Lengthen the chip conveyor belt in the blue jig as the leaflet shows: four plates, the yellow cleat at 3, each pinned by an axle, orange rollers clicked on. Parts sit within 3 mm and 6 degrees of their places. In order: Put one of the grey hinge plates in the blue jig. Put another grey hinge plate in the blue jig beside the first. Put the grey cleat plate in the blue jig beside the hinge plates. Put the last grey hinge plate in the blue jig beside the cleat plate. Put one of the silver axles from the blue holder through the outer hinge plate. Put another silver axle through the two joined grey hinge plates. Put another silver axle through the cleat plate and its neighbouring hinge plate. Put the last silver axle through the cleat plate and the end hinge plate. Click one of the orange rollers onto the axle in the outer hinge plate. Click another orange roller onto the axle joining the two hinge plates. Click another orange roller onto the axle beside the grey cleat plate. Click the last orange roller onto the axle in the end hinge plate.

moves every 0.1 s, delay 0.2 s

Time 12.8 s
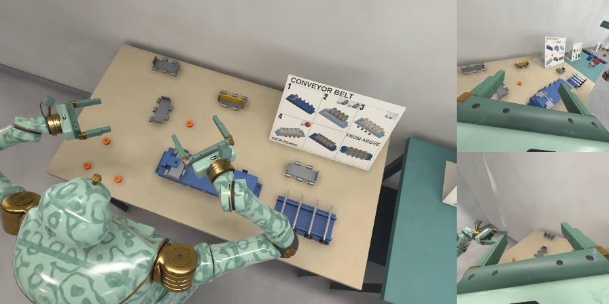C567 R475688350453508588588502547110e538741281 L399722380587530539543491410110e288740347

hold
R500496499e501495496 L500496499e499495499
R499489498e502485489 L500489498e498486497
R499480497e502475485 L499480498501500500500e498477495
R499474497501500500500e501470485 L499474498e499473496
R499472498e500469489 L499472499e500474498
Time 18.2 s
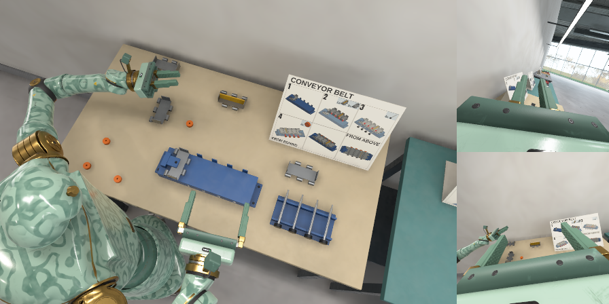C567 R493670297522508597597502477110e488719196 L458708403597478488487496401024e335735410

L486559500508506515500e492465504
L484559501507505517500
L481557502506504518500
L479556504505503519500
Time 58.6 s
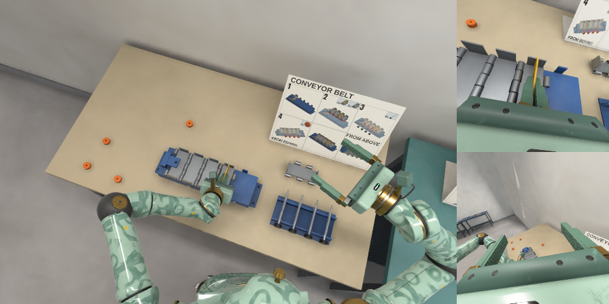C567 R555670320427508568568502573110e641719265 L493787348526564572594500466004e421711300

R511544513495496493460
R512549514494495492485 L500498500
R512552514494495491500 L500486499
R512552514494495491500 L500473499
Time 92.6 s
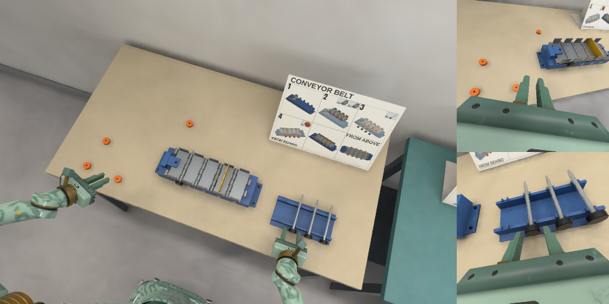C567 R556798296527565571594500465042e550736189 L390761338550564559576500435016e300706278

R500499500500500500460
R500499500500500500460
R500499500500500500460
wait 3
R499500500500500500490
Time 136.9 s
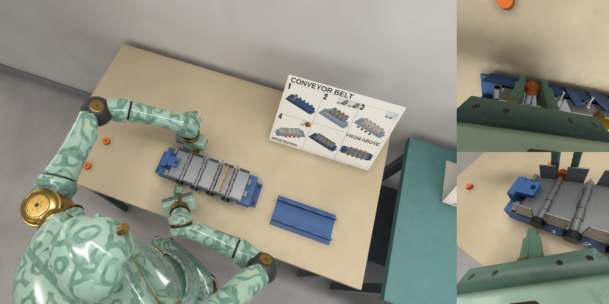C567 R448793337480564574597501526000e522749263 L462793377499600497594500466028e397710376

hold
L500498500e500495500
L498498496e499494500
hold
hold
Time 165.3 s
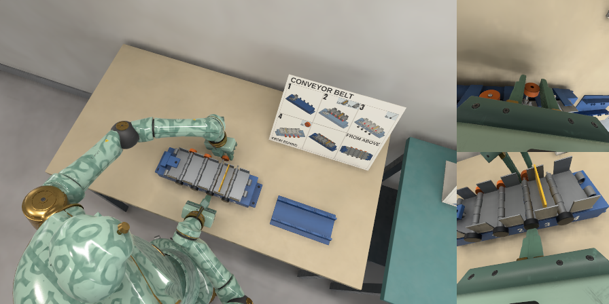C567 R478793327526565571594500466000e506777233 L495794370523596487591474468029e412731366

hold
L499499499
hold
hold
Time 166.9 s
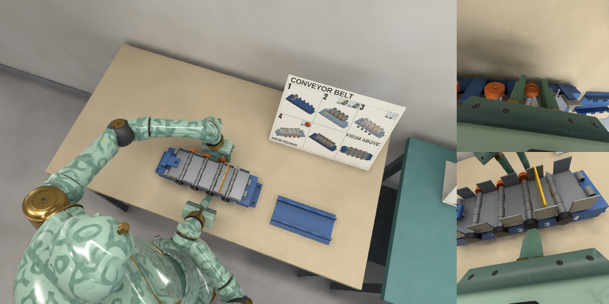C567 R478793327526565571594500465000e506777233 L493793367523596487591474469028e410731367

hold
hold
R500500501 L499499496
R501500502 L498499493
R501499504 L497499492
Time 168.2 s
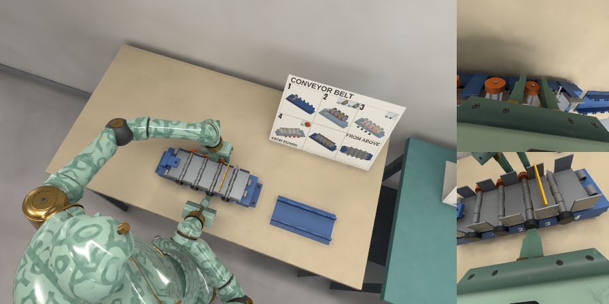C567 R478793327525566571594501466000e506777233 L492793366523597488592475469028e408731368

R500500500 L502500505
L502499505
L502499505
R500500500
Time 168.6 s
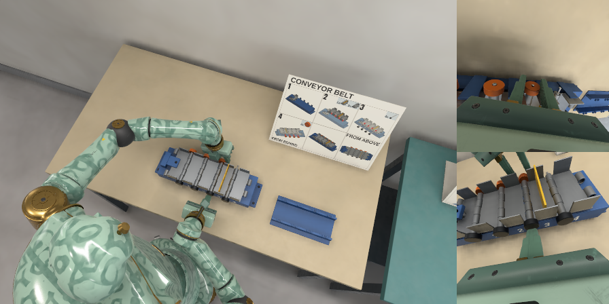C567 R478793327525565571594501466000e506777233 L493793366522597486591475469028e410731367

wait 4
R501500501
hold
hold
hold
L500499501
L498499497
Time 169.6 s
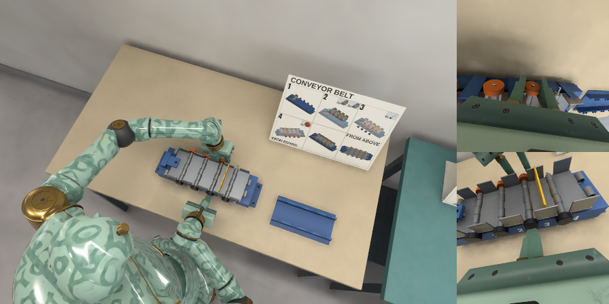C567 R478792327526565571594501466000e506777233 L493793366522597485591475468028e410731367

L498499496
R500500500
hold
hold
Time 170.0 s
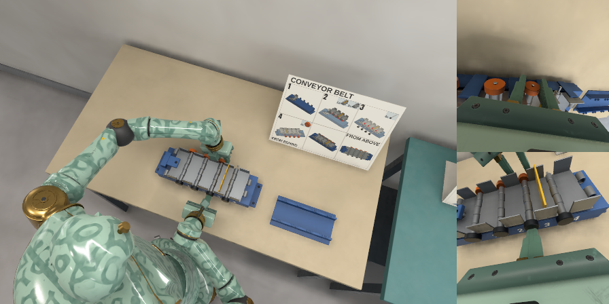C567 R478793327525566571594501466000e506777233 L492793366522597486592475469028e409731367

hold
hold
L500500499500500500510
hold
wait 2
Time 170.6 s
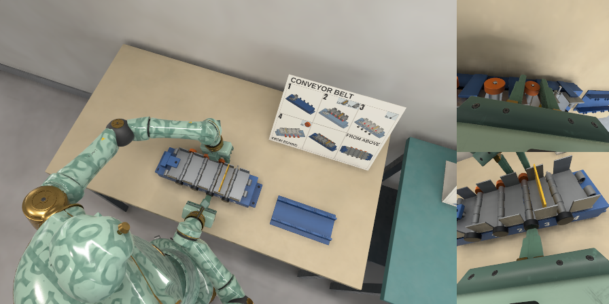C567 R478793327525565571594501466000e506777233 L492793365522597486592474469039e409731367

R499499498
R496495489
R494492482 L499497500
R495493486 L497484502
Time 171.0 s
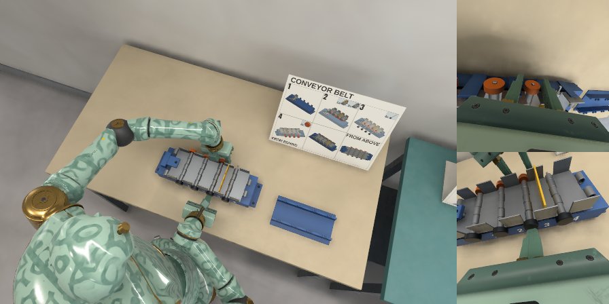C567 R478792327525565571594501466000e506777233 L492793365522597486592475469038e409731367

L493471506501500500510e491481509
L482465508503501499500
L469466509505502498500
L457472509507503498500
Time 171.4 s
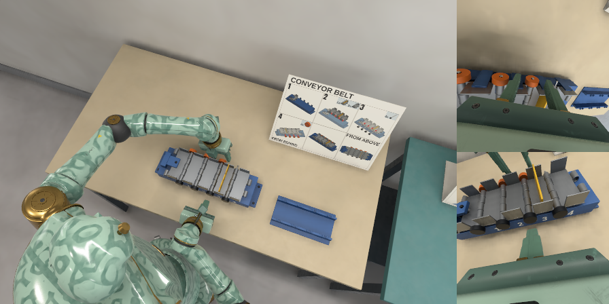C567 R477790322525565571594501466000e505777229 L490785367523597488592475469048e407728369

L451478509508503498500
L448485510509503498500
L447489510510504497500
L446494510510504497500
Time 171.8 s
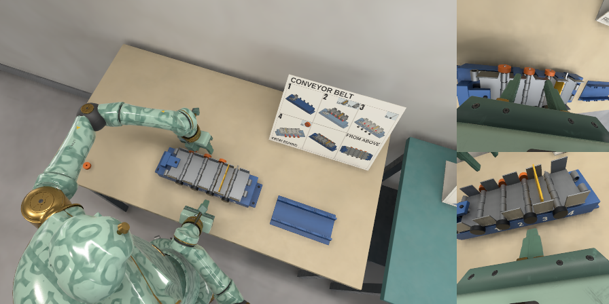C567 R477790322525565571594501466000e505777229 L472774371526597497589475462048e389721376

L446498510510504498500
L445502510510503498500
L446505510510503497500
L446508509510503497500
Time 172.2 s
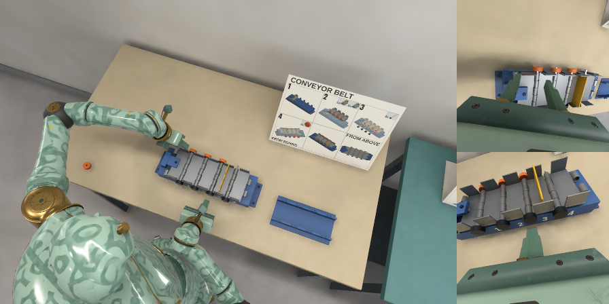C567 R477790322525565571594501466000e505777229 L449772375531595510586477454048e364719376

L447511508510503497500
L447514506510503497500
L448515504510503497500
L449516503510503497500
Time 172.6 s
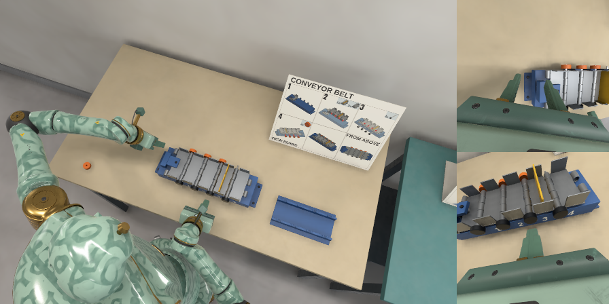C567 R477790322525565571594501466000e505777229 L427776379536590523583481447048e339717368

L449517501511503497500
L449517499511502497500
L450516497510502497500e472478463
L449516494510502497500e475480462
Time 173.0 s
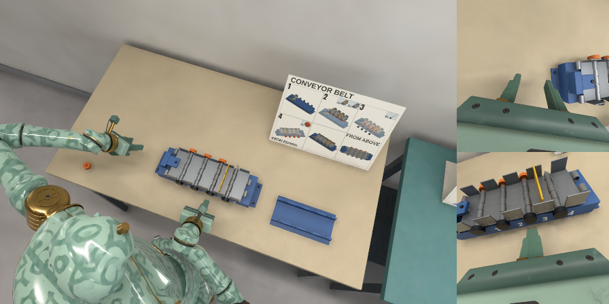C567 R477790322525565571594501466000e505777229 L402784380542583536579486441048e315706348

L449514492510503497500e477485459
L449512489510503497500e477493452
L448510487511502498500e476502441
L449508484510502498500e478510429
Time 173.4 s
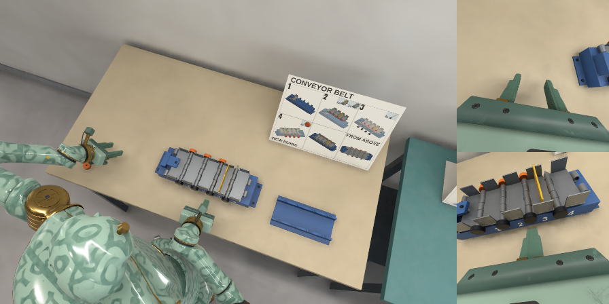C567 R477790322525565571594501466000e505777229 L383789377546576545577491437048e308700336

L451506482509502498500
L458504483508502498500
L467502485506502499500
L482501491503501499500
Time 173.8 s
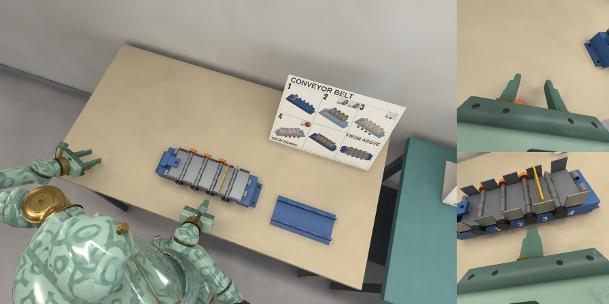C567 R477790322525565571594501466000e505777230 L362793370550568554575498434048e299704307

R500500500
L499500501
hold
hold
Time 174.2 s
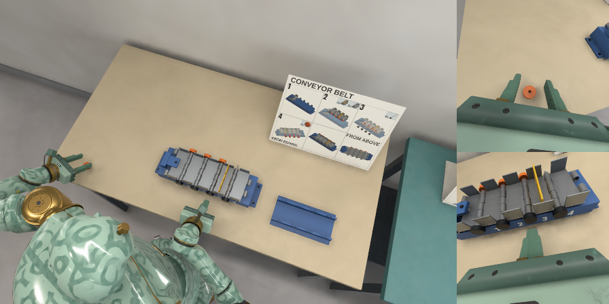C567 R477790322525565571594501466000e505777230 L355793366552564556574499433048e299708291

hold
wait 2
R499500499
L501500500
hold
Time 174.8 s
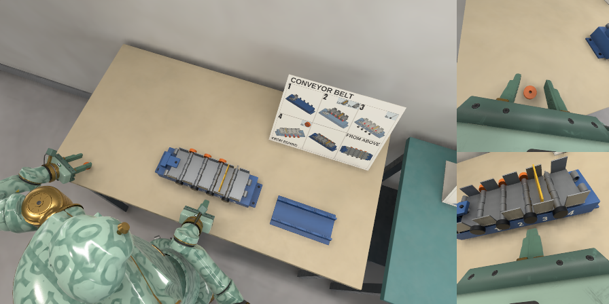C567 R477790322525565571594501466000e505777230 L355793367552565556574499433048e299708292

hold
hold
L500508500501500500500
L500516499
L499519499
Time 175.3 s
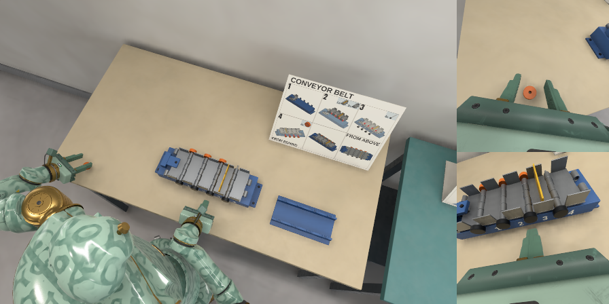C567 R476790322525565571594501466000e505777229 L355793367552565556574499433048e299708292

R500499500 L499518499500500501500
L500511499
hold
hold
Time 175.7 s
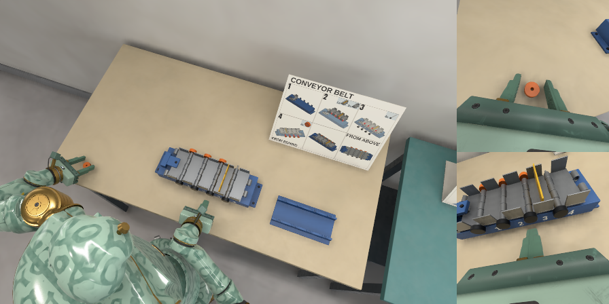C567 R476790322525565571594501466000e505777229 L355801366551564557574500433048e299715291

L500502500500500500460
L500502500500500500460
L500502500500500501460
L499502501500500501472
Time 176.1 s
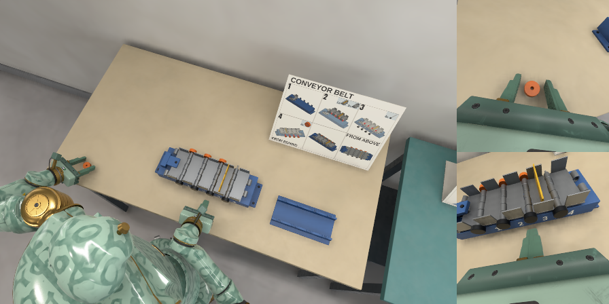C567 R476790322525565571594501466000e505777229 L355801366552564557574500433048e299716291

L499500501
L499490501
L500478500
L501473499
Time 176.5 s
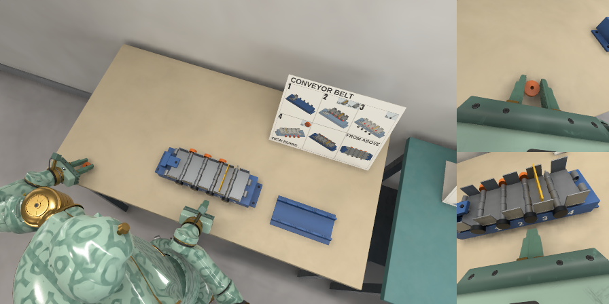C567 R476790322525565571594501466000e505777229 L356801366552564557574500433028e299716291

L501476499
L501485500
hold
hold
